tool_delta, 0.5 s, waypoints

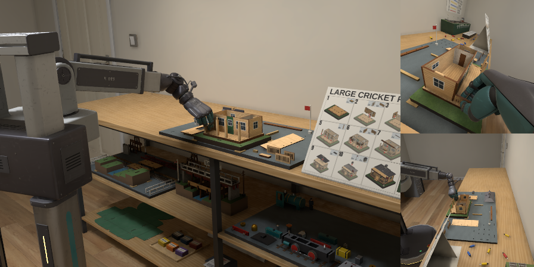R 12 482 1816, 26 93 25, 68 1 -73, 1, tips 15 39 121, 24 55 121, 6 54 122, -8 29 65, -17 31 58. Base. Camera 550, -1 27 96, 100 5 0

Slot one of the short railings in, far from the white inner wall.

R500500500500500500504t500498500i500502500m500501500r500499499l500500500 B500501500
